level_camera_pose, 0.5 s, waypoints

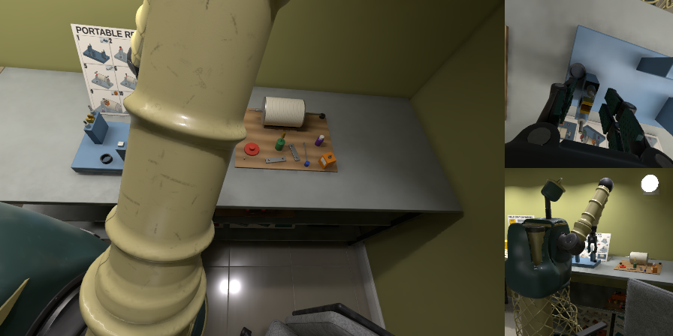R -214 614 502, -2 100 0, -100 -2 -2, 50. Base. Camera 752, 10 86 50, 99 -11 0
R446653375498600500400498498050 B500500500

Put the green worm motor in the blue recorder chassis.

R448647376
